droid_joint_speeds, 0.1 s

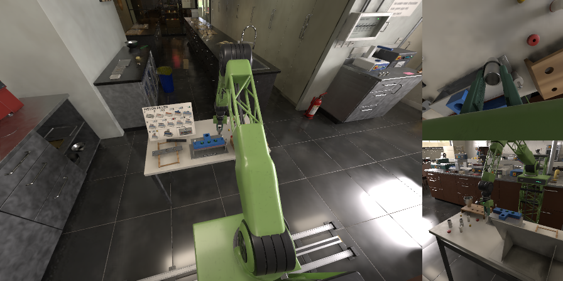R joints 5 56 96 -1 28 9, 914 -72 111, 0 0 -100, -22 -97 0, 29. Torso joints 816. Base. Camera 19 179 938, 68 -13 -72, -19 -98 0

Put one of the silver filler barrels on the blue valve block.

[-0.11, -0.28, 0.20, 0.00, 0.08, 0.10, 0.85, -0.001, 0.000, 0.000, 0.00]
